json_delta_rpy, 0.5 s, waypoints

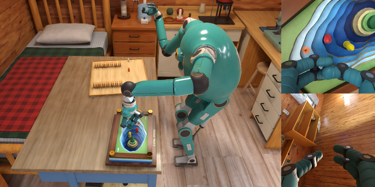R 378 -384 1188, 40 73 56, -88 12 47, 20, tips 0 -20 145, 12 18 147, -12 18 147. L 450 526 891, 0 0 -100, 62 79 0, 0, tips 0 0 113, 12 0 123, -12 1 122. Base. Camera 375 1359 1765, 2 -78 -62, -100 -3 0

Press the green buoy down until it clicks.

{"right": {"position": {"x": 2.5, "y": 2.7, "z": -0.3}, "rotation": {"roll": -0.1, "pitch": 0.1, "yaw": 0.0}, "index": {"index_x": 0.0, "index_y": 0.1, "index_z": 0.0}, "middle": {"middle_x": 0.0, "middle_y": 0.5, "middle_z": 0.0}}, "left": {"position": {"x": 1.8, "y": 2.1, "z": -2.3}, "rotation": {"roll": -0.1, "pitch": 0.1, "yaw": -0.1}, "thumb": {"thumb_x": 0.0, "thumb_y": -0.7, "thumb_z": 11.6}, "index": {"index_x": 0.0, "index_y": 2.1, "index_z": 2.9}, "middle": {"middle_x": 0.0, "middle_y": 2.1, "middle_z": 4.0}}, "base": {"forward": -0.1, "left": -0.1, "turn_left": 0.0}}
